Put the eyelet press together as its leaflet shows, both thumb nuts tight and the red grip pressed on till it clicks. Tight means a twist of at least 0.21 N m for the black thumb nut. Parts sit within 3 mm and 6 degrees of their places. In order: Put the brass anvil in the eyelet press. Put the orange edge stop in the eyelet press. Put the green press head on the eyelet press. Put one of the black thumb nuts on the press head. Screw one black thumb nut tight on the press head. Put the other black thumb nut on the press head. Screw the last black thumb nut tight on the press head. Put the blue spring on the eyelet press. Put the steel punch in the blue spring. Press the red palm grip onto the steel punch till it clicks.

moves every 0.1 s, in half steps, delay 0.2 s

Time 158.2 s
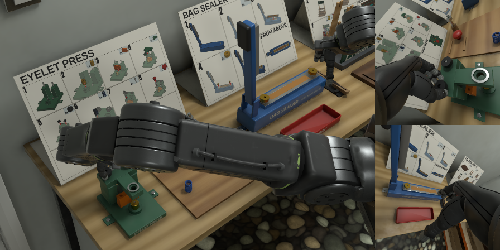C543 R584666476500600500495500600081t513490603i518589604m503589605r489590602l476588586e661610449 L454707430500600500477500403017t514478605i520448605m505446605r491464547l482465543e487618366

L500500498502556500500
L500500498500544500500t499477492i498509497m500511495
L500500498500528500500
hold
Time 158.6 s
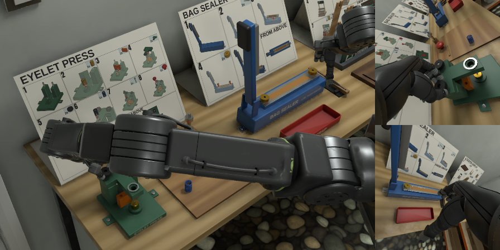C543 R584666476500600500495500600081t513490603i518589604m503589605r489590602l476588586e661610449 L454707429500600500442500418017t514478605i520448605m505446605r491464547l482465543e485625369

hold
hold
hold
Lt499488497i499505499m500506498
